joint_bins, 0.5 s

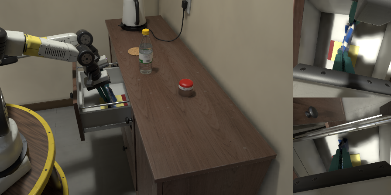R joints -59 95 -70 91 -94 -49 105, 670 -6 130, 24 -16 -96, -67 69 -28, 5. L joints 33 104 91 68 -99 76 -104, 753 63 141, 9 -31 -95, -66 69 -29, 3. Camera -87 -698 884, 68 42 -60, 52 -85 0

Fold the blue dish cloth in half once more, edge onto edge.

135 126 129 126 131 129 111 0 130 128 126 134 124 125 144 0
